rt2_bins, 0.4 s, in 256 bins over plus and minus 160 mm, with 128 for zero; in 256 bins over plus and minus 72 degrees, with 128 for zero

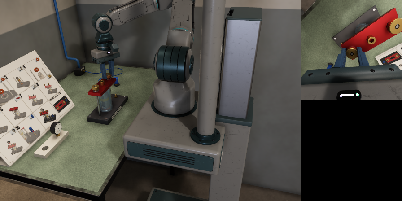R 392 -141 162, 1 1 -100, 49 87 1, 27. Base. Camera -162 836 671, 30 -81 -50, -95 -32 -5

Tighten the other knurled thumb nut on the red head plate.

0 128 128 128 128 129 56 206 128 128 128
